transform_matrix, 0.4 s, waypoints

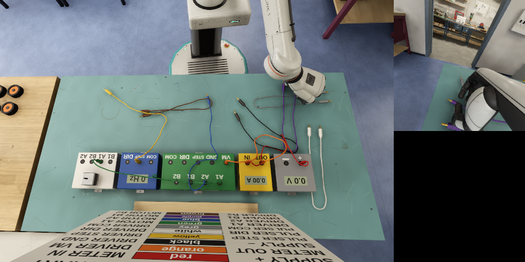R 575 320 16, -27 11 -96, 38 93 0, 5, tips 24 48 154, 25 85 157, 9 62 105, -14 57 94, -30 55 85. Base. Camera 983 -98 774, -32 -2 -95, 7 100 -5
matrix: -0.886 0.376 -0.270 0.575 0.360 0.927 0.107 0.320 0.291 -0.003 -0.957 0.016; gripper: 0.005; thumb: 0.024 0.048 0.154; index: 0.025 0.085 0.157; middle: 0.009 0.062 0.105; ring: -0.014 0.057 0.094; little: -0.030 0.055 0.085
base: 0.000 0.000 0.000

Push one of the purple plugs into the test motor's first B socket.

matrix: -0.886 0.376 -0.270 0.575 0.361 0.927 0.107 0.319 0.291 -0.003 -0.957 0.014; gripper: 0.004; thumb: 0.024 0.048 0.155; ring: -0.014 0.057 0.093
